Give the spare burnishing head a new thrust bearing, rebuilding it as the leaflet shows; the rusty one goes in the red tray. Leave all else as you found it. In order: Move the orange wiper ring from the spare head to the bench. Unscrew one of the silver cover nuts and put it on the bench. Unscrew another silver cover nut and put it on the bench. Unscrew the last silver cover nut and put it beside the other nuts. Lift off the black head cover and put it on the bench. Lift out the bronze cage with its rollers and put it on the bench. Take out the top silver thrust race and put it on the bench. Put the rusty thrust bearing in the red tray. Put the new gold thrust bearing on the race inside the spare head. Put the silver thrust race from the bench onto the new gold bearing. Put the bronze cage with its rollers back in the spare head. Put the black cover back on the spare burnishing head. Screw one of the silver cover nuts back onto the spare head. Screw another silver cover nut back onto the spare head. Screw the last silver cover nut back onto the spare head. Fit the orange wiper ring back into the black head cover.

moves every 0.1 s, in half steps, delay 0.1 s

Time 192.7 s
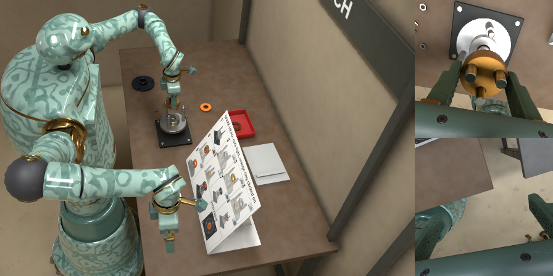C548 R487744387500600500514500401110e419668371 L479778548500600500522500403055e445720612

L498530501
L497542499
L499548498
L500546500
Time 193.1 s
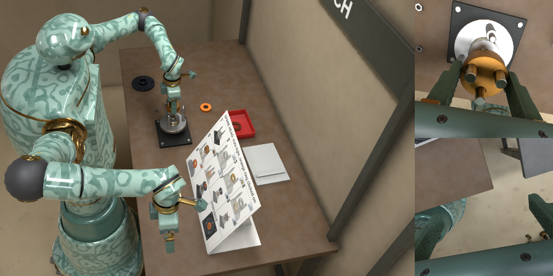C548 R487744387500600500514500401110e419668371 L479786548500600500522500403055e445726611

L498534501
L498520501
hold
hold
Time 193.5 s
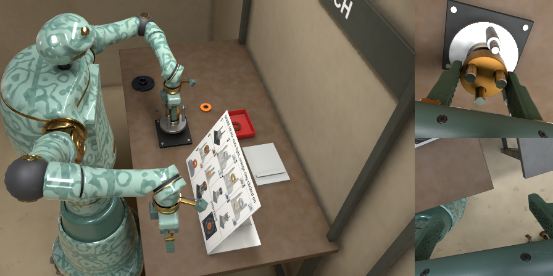C548 R487744387500600500514500401110e419668371 L479793548500600500522500403055e445729611

L499496498
hold
hold
L498500501
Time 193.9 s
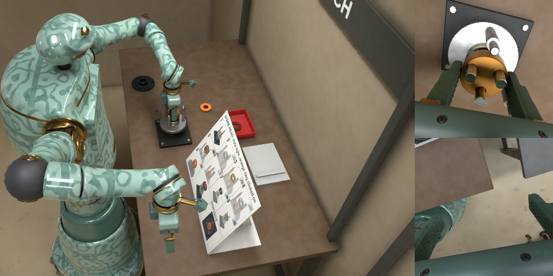C548 R487744387500600500514500401110e419668371 L479793547500600500522500403055e445729611

L498502501
L498504501
L500506500
L500506500
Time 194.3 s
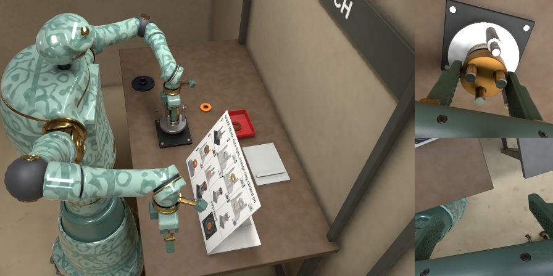C548 R487744387500600500514500401110e419668371 L479794548500600500522500402055e445730611

L500506500
L499506498
L499506498
hold
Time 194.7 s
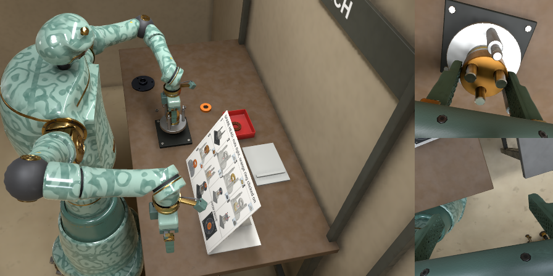C548 R487744387500600500514500401110e419668371 L479796548500600500522500402055e445731610

hold
L500496500
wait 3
L499500498500500500515
hold
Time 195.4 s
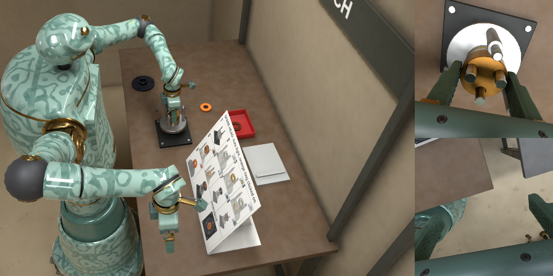C548 R487744387500600500514500401110e419668371 L479796548500600500522500402057e445731610

hold
hold
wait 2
L500490500
L500476500
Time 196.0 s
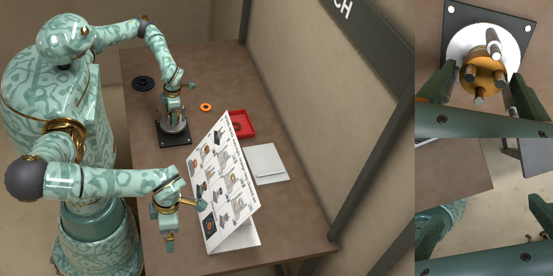C548 R487744387500600500514500401110e419668371 L479796547500600500522500402070e445730610

L498450501
L499428503
L497422504
L494432510500500500486
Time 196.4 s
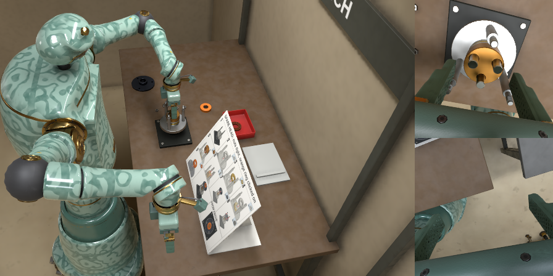C548 R487744387500600500514500401110e419668371 L479784548500600500522500403070e445722612

L484456530
L471478554
L459490574
L451496587
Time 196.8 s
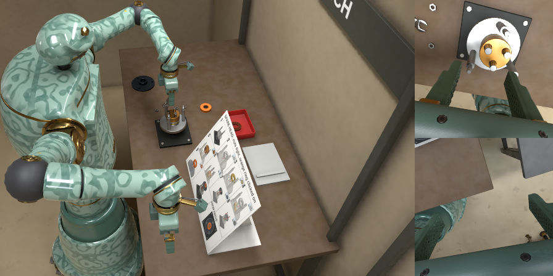C548 R487744387500600500514500401110e419668371 L474776556501600500522499403056e434718620

L450502592
L450510592
L450524589
L451536587
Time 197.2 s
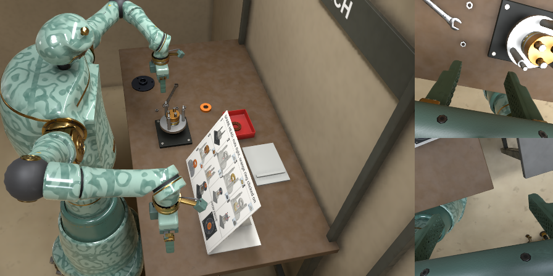C548 R487744387500600500514500401110e419668371 L464777576501600499522499403056e411719629

L453542586
L453544586
L455546585
L455544585
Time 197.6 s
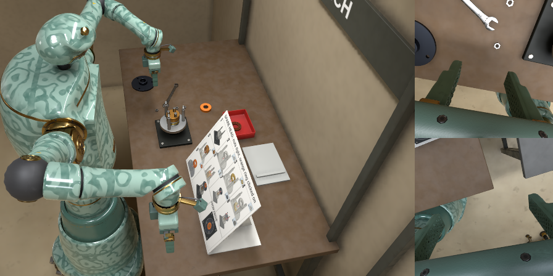C548 R487744387500600500514500401110e419668371 L453786594500600500522500402056e390718630

L454544583
L454544583
L455544585
L456544582
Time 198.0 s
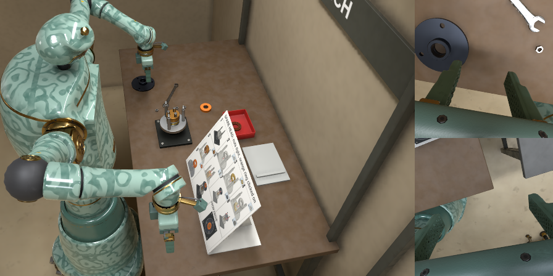C548 R487744387500600500514500401110e419668371 L444796612500600500522500402056e377715629

L461546571e472502494
L471544554
L484536530
L492528511
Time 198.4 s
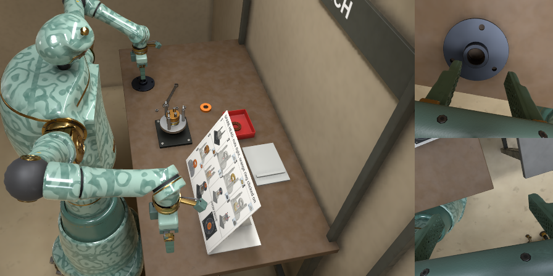C548 R487744387500600500514500401110e419668371 L436806626500600500522500402056e374715628

L498516501
hold
hold
hold
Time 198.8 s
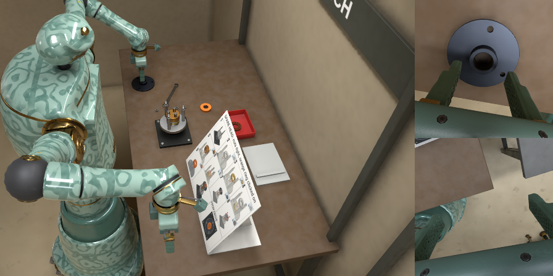C548 R487744387500600500514500401110e419668371 L436809627500600500522500402056e375715628

L501508502
L502520504
L503532501
L503540501
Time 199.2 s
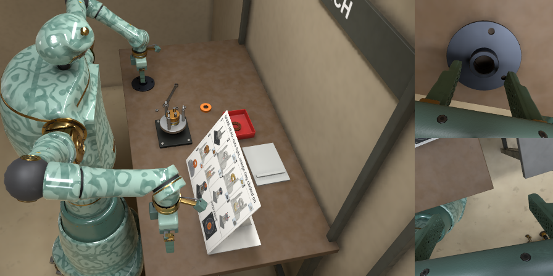C548 R487744387500600500514500401110e419668371 L436813627500600500522500402056e378716629

L501534502
L498524501
L497512499
L499504498
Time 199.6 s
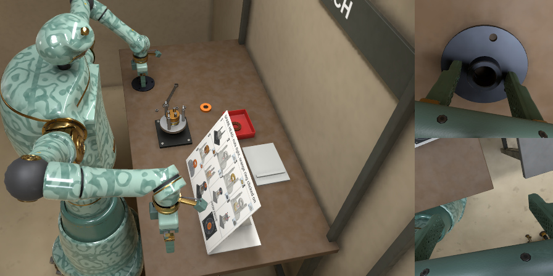C548 R487744387500600500514500401110e419668371 L436819627500600500522500402056e381718629

hold
L500500500500500500460
L500500500500500500460
L500498500499500498460
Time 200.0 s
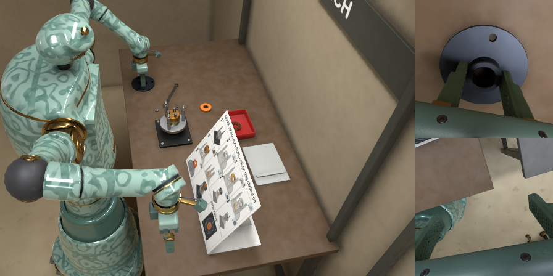C548 R487744387500600500514500401110e419668371 L436819627500600500522500402041e381718629

L500498500499500498490
L500500500500500500490
L500500500500500500490
hold
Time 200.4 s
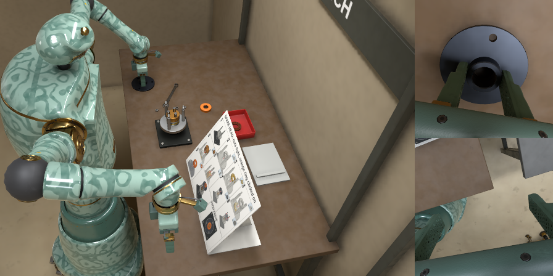C548 R487744387500600500514500401110e419668371 L436819627500600500522500402042e381718629

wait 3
L500486500
L499470498
L502446495
L507422488
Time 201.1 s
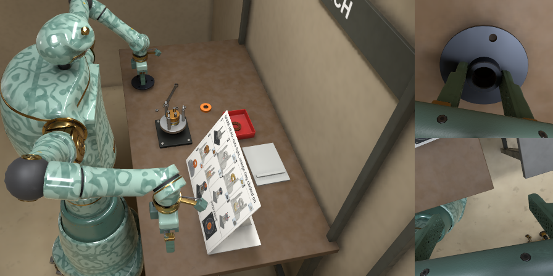C548 R487744387500600500514500401110e419668371 L436813627500600500522500402042e378716629

L519418466
L532428442
L540438427
L545442420
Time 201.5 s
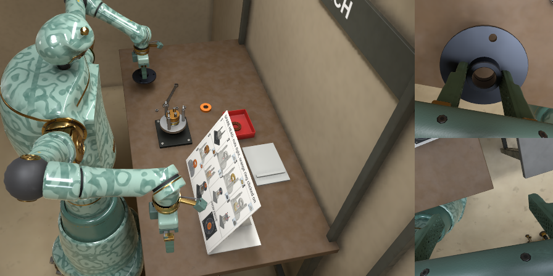C548 R487744387500600500514500401110e419668371 L442798616500600501522501403042e377714629

L545444415
L545444415
L545444415
L545442415
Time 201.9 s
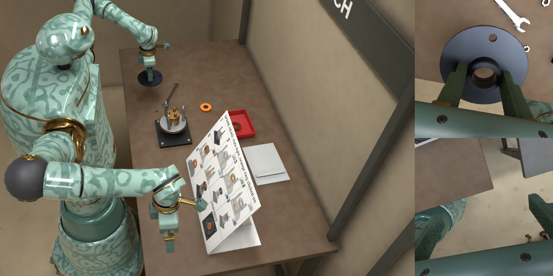C548 R487744387500600500514500401110e419668371 L452787598500600500522500403042e389717630

L544442418
L543444416e595504493
L544450413e601496488
L548458412500500500500e610492479
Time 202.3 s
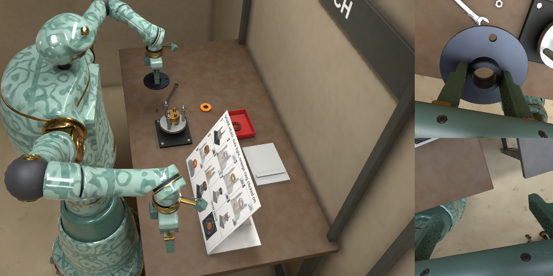C548 R487744387500600500514500401110e419668371 L461776580500600500523500403042e408718629

L549472409e614496468
L550484408e613496457
L548494407e607498449
L545498411e596498446
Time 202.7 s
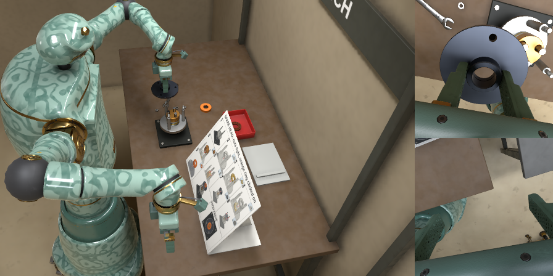C548 R487744387500600500514500401110e419668371 L472773561499600500523501403042e433718621

L539504425e575502449
L530510443e554506460
L515516468e530512474
L505520488e508514494
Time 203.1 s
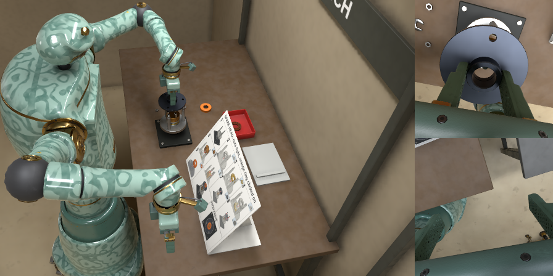C548 R487744387500600500514500401110e419668371 L479776548500600500523500403042e445719612

L499512498
hold
hold
L500496500
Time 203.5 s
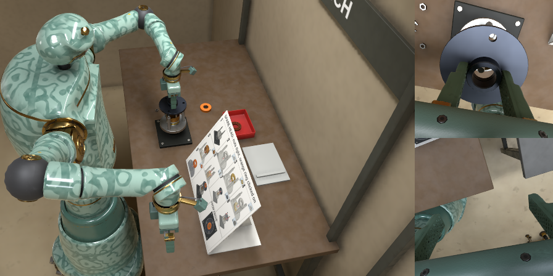C548 R487744387500600500514500401110e419668371 L479778548500600500523500403042e445721612

hold
L498500501
L498504501
L500506500
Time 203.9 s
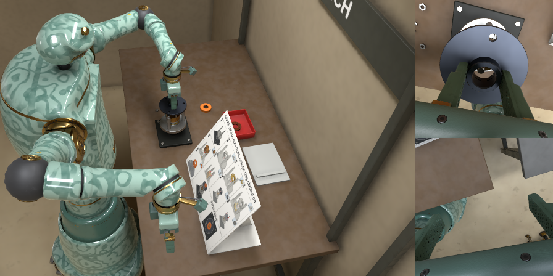C548 R487744387500600500514500401110e419668371 L479779548500600500523500403042e445721612

L500506500
L498506501
L498506501
L500506500
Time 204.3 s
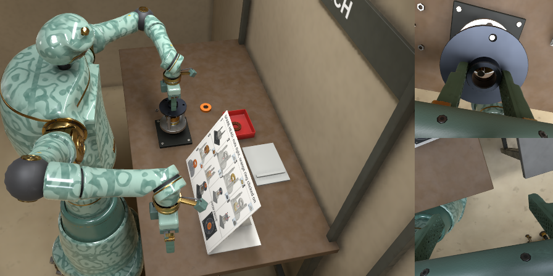C548 R487744387500600500514500401110e419668371 L479781548500600500522500403042e445723612

L500508500
L500506500
L500506500
L500506500
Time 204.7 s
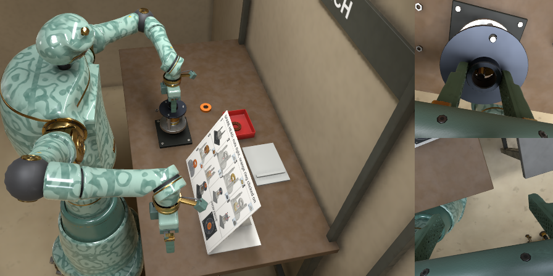C548 R487744387500600500514500401110e419668371 L479783548500600500522500403042e445724611

L500506500
L500504500
L500502500
hold
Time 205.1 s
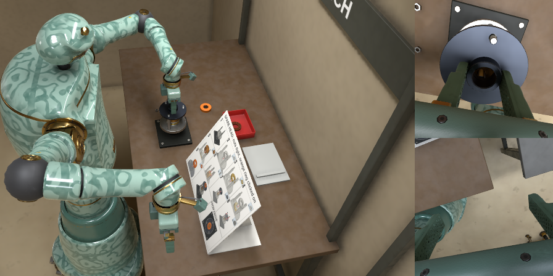C548 R487744387500600500514500401110e419668371 L479785548500600500522500403042e445725611

hold
L500496500
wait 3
L500500500500500500515
hold
hold
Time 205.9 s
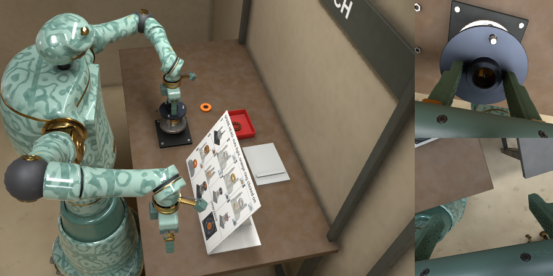C548 R487744387500600500514500401110e419668371 L479785548500600500522500403057e445725611

hold
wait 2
L500490500
L500480500
L498464505
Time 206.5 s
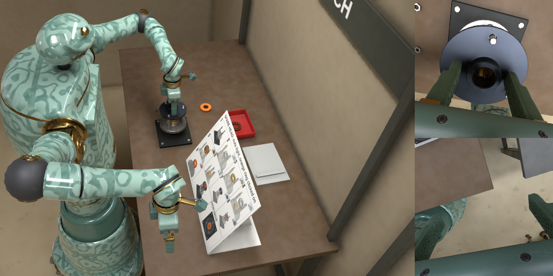C548 R487744387500600500514500401110e419668371 L479783548500600500522500403057e445724611

L498454514500500500465
L499464534
L502480557
L502492580
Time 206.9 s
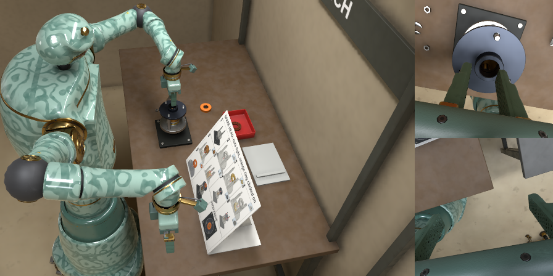C548 R487744387500600500514500401110e419668371 L479776553500600500522500403022e440719616

L503496592
L501508593
L502524586
L502550568
